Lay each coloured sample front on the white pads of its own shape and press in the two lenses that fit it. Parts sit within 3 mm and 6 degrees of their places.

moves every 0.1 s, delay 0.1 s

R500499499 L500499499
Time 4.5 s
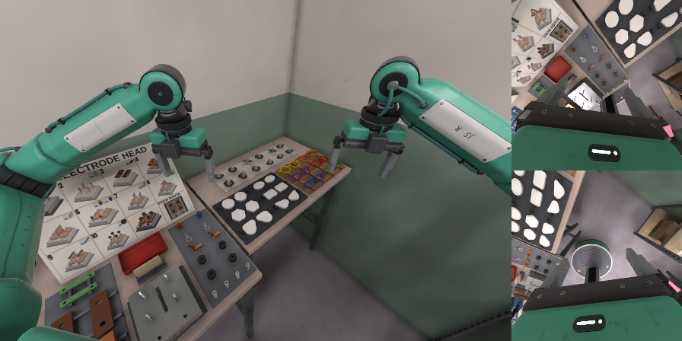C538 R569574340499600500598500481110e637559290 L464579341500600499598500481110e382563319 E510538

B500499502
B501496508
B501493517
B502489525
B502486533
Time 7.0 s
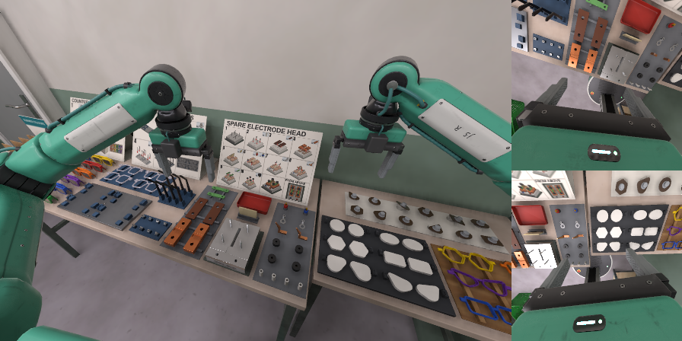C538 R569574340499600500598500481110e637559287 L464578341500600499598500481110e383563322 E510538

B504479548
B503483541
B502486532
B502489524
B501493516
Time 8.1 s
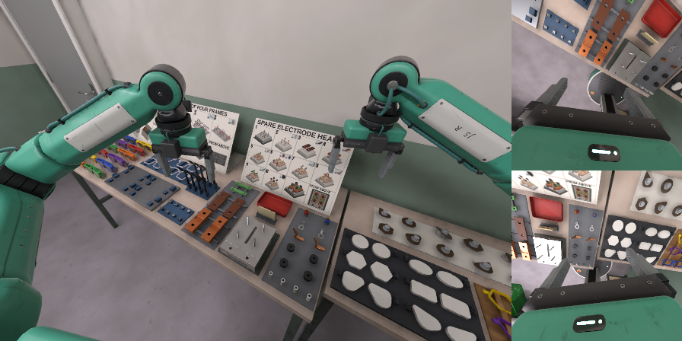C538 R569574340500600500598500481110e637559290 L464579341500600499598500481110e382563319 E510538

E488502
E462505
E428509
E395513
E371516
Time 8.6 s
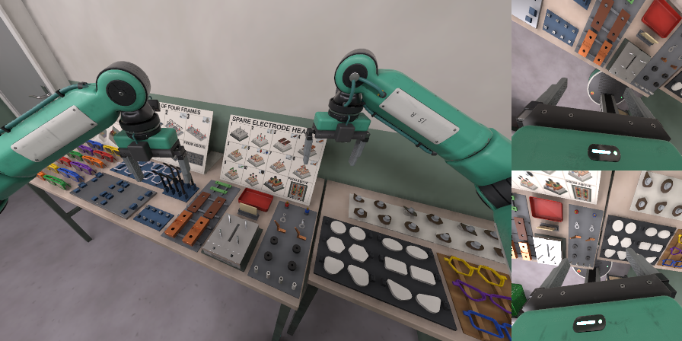C539 R548573350500600500600500499110e623559312 L444578332500600499600500499110e368563296 E500539

E359518
E360518
E376516
E403512
E440508
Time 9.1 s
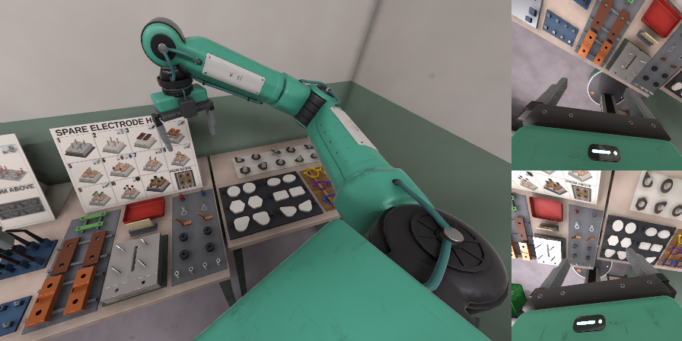C544 R457571349500600499577500564110e539557369 L390576268501600500577500564110e355560191 E459544

hold
hold
hold
hold
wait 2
R510502505500508500460e512495503
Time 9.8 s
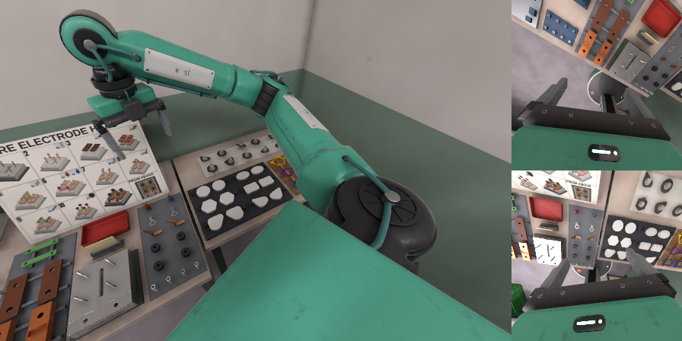C546 R439571341500600499566500575110e517556373 L385575251501600500566500575110e362560169 E451545

R521505511500515500460e529490507
R534509520500518500473e547485509
R542512525500518500500e558479507
R546514528500519500500e564481504
R546514528500519500500e559494501
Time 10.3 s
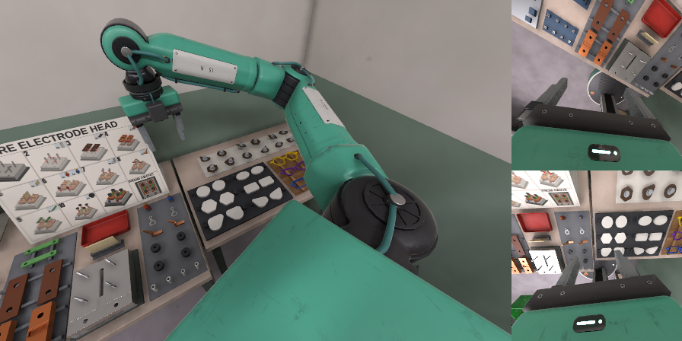C546 R451575348500600500582500557068e535550376 L385575251501600500566500575110e362560169 E451545

R545514527500519500500e553504498
R545515527500518500500
R545516527500518500500
R545516527500518500500
R545516527500519500500
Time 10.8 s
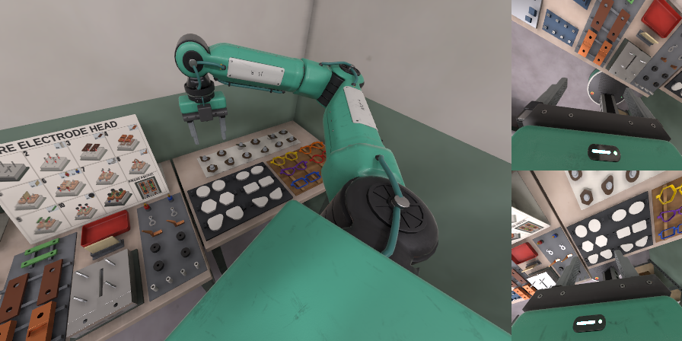C546 R475583363499600500597501526068e566551374 L385575251501600500566500575110e362560169 E451545

R545516526500519499500
R544517526500518499500
R543518526500518500500
R543518526501518500500
R544519526501518499500
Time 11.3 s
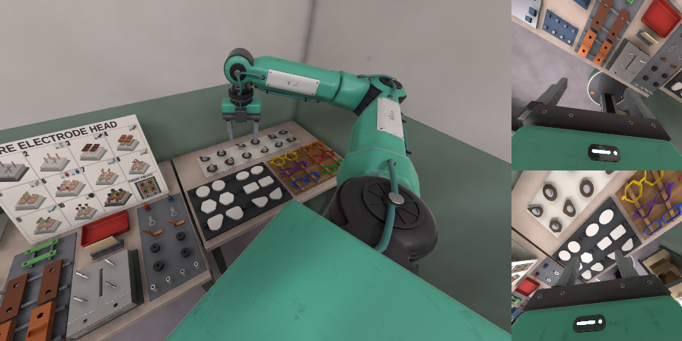C546 R498593378499600499600501491068e590556365 L384575251501600500566500575110e362560169 E451545

R543520526500519500500
R543521526500519500500
R542522525501518500500
R541523524501518499500
R540525524500518499500
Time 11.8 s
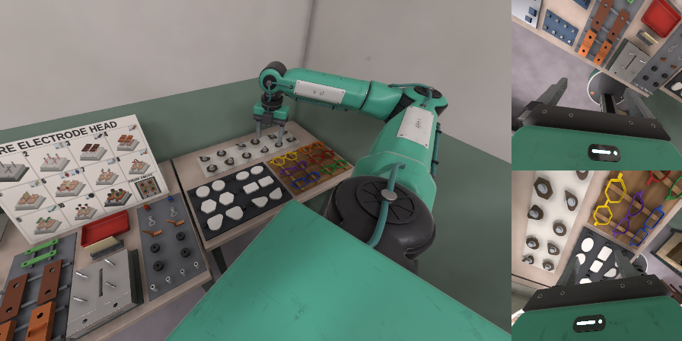C546 R521605392499600499591500458068e607557354 L384575251501600500566500575110e361560169 E451545

R539528524500518500500
R538531522501518500500
R535534520501519500500
R528536516501519500500
R520536511501518500500e500502501
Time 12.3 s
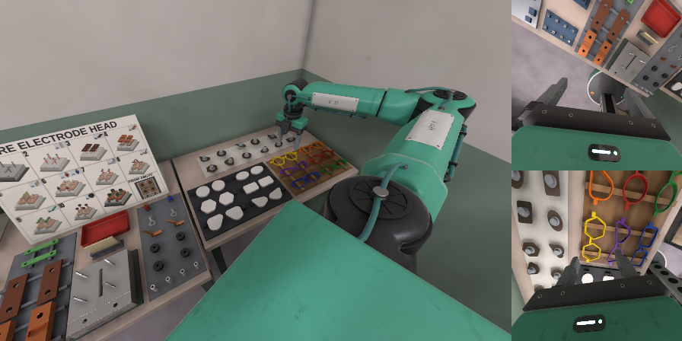C546 R542621405500600499571500430068e615556346 L384575251501600500566500575110e361560169 E451545

R511530506501518500500e498503503
R505520502501517500500e497503504
R501509499501511500500e499502503
R500502498
hold
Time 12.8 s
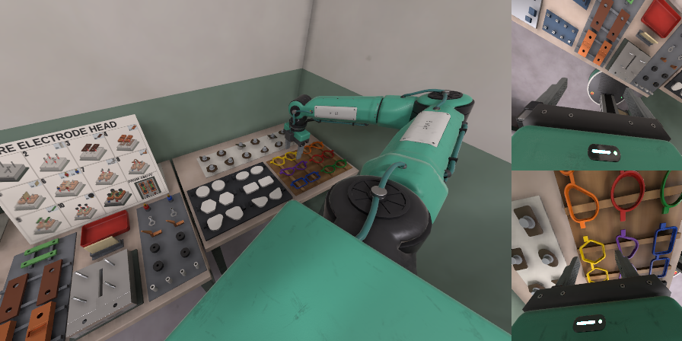C546 R548635408500600500548500412068e615556346 L384575251501600500566500575110e361560169 E451545

hold
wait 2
R500497498
R499497498
hold
hold
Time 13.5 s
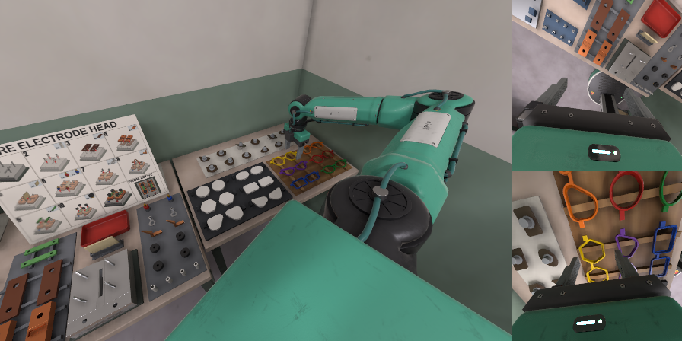C546 R547635408500600500547500412068e615557346 L384575251501600500566500575110e361560169 E451545

hold
R500506503500500500497
R500513507
R500515505500501500500
R501512501
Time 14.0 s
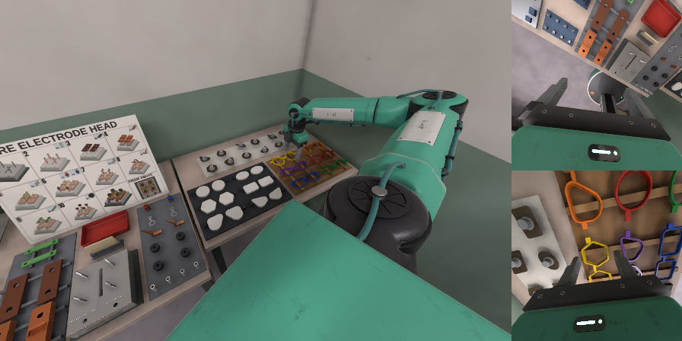C546 R547639410500600500547500412065e613557348 L384575251501600500566500575110e361560169 E451545

R500507499
R500503498500500500460
R500500498500500500460
R500500499500500500490
R500499499500500500490
R500499499500500500490
